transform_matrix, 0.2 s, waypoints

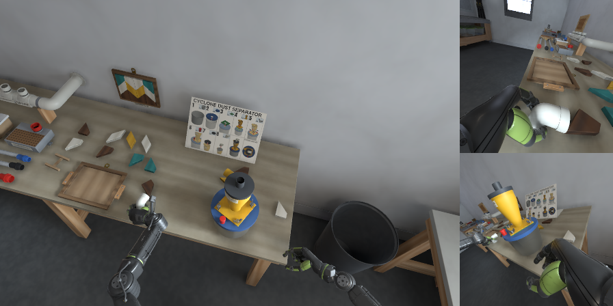R 412 -234 165, -3 85 -53, 100 4 1, 17, tips 15 24 124, 15 70 125, 6 44 74, -10 41 66, -22 40 59. L 701 427 30, 71 10 -70, 14 -99 0, 35, tips 15 -20 124, 24 -68 125, 6 -72 125, -10 -40 64, -21 -39 58. Base. Camera 81 88 1314, 60 -7 -80, -1 -100 7
right matrix: -0.029 0.999 -0.035 0.412 0.531 0.045 0.846 -0.234 0.847 0.006 -0.532 0.165; gripper: 0.017; thumb: 0.015 0.024 0.124; index: 0.015 0.070 0.125; middle: 0.006 0.044 0.074; ring: -0.010 0.041 0.066; little: -0.022 0.040 0.059
left matrix: 0.690 0.136 0.711 0.701 0.097 -0.991 0.095 0.427 0.717 0.003 -0.697 0.030; gripper: 0.035; thumb: 0.015 -0.020 0.124; index: 0.024 -0.068 0.125; middle: 0.006 -0.072 0.125; ring: -0.010 -0.040 0.064; little: -0.021 -0.039 0.058
base: 0.000 0.000 0.000

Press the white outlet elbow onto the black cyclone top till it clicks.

right matrix: -0.029 0.999 -0.035 0.412 0.531 0.045 0.846 -0.235 0.847 0.007 -0.531 0.165; ring: -0.010 0.041 0.065; little: -0.021 0.040 0.059
left matrix: 0.691 0.142 0.709 0.701 0.101 -0.990 0.101 0.427 0.716 0.002 -0.698 0.031; gripper: 0.020; thumb: 0.017 -0.046 0.117; index: 0.023 -0.057 0.122; middle: 0.006 -0.059 0.121; ring: -0.010 -0.040 0.061; little: -0.020 -0.040 0.055
base: 0.000 -0.001 0.001
